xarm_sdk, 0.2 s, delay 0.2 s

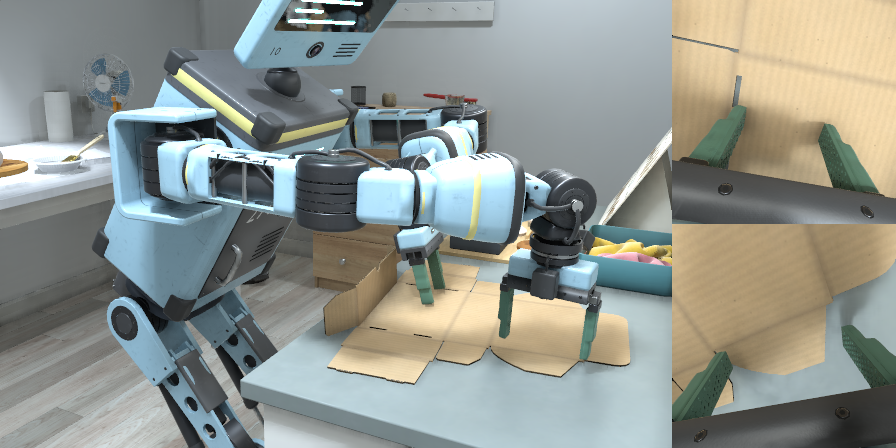R 664 -179 35, -2 0 -100, 99 -11 -2, 104. L 445 -17 17, 27 1 -96, 5 -100 0, 70. Base. Camera 780 -1100 447, -42 87 -27, 90 44 1
right.set_servo_cartesian([663.8, -179.3, 35.5, -178.6, -0.1, 83.6])
right.set_gripper_position(805)
left.set_servo_cartesian([445.4, -17.3, 16.8, 179.9, -15.5, 3.0])
left.set_gripper_position(540)
base.move(0.0, 0.0, 0.0)

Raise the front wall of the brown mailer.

right.set_servo_cartesian([659.9, -175.6, 19.9, -178.5, -0.1, 83.6])
left.set_servo_cartesian([444.1, -15.9, 4.9, 179.9, -14.8, 2.8])
left.set_gripper_position(541)
